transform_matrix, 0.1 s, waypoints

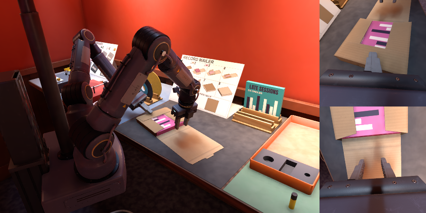R 471 -32 68, -4 28 -96, 99 16 0, 41. L 410 212 44, 47 -70 -54, -88 -43 -20, 0. Base. Camera 27 -864 623, 34 83 -43, 91 -41 -6
right matrix: -0.158 0.987 -0.043 0.471 0.945 0.163 0.282 -0.032 0.285 0.003 -0.959 0.068; gripper: 0.041
left matrix: 0.092 -0.880 0.467 0.410 -0.570 -0.431 -0.700 0.212 0.817 -0.202 -0.541 0.044; gripper: 0.000
base: 0.000 0.000 0.000

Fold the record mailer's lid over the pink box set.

right matrix: -0.157 0.987 -0.039 0.479 0.958 0.162 0.238 -0.069 0.241 0.000 -0.970 0.066; gripper: 0.019
left matrix: 0.100 -0.881 0.462 0.409 -0.578 -0.430 -0.694 0.212 0.810 -0.198 -0.552 0.038
base: 0.001 0.000 0.000
